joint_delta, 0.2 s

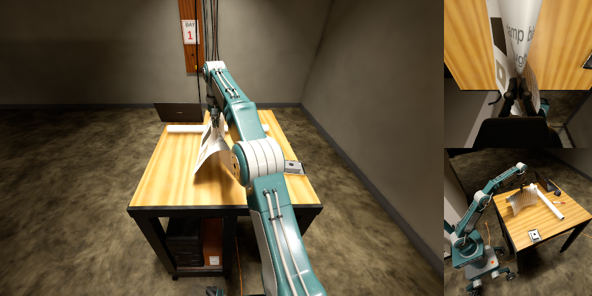R joints -15 44 37 0 99 13, 627 167 216, -1 1 -100, 5 -100 -1, 2. Base. Head -1 39. Camera 28 154 579, 78 -2 -63, -2 -100 0

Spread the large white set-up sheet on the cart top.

R500501489500512500502 B500500500
